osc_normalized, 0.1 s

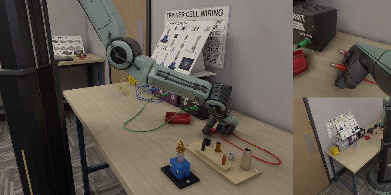R 598 61 -1, -28 34 -90, 82 57 -4, 18, tips 22 29 129, 23 79 130, 8 53 89, -13 48 80. Base. Camera 424 -795 430, -11 94 -32, 99 11 -1

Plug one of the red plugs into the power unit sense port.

[0.006, 0.001, -0.008, 0.000, 0.000, 0.000, 0.78, 0.000, 0.012, 0.000, 0.001, -0.010, -0.001, 0.000, 0.000, 0.000, 0.000, 0.000, 0.000, 0.000, 0.000, 0.000]
